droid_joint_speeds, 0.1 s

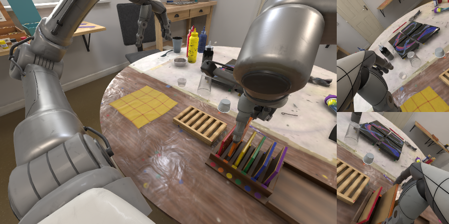R joints 115 24 -71 105 -100 94 -77, 432 139 140, 0 0 -100, 100 5 0, 59, tips 10 -1 134, 16 99 135, 7 48 68, -11 47 60. L joints 8 92 41 120 96 -99 34, 445 507 263, 0 0 -100, -100 0 0, 104, tips 9 10 133, 25 -112 135, 7 -113 135, -11 -113 131. Torso joints 456. Base. Head 48 40. Camera 110 66 414, 51 56 -65, 74 -67 0

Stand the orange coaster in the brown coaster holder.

[-0.03, -0.03, -0.03, 0.03, -0.04, -0.01, 0.06, 0.58, 0.000, 0.000, 0.000, 0.000, 0.000, 0.000, 0.000, 0.000, 0.000, 0.000, 0.000, 0.000, 0.00, 0.00, 0.00, 0.00, 0.00, 0.00, 0.00, 0.00, 0.000, 0.000, 0.000, 0.000, 0.000, 0.000, 0.000, 0.000, 0.000, 0.000, 0.000, 0.000, 0.000, 0.000, 0.000, 0.00, 0.00, 0.00]
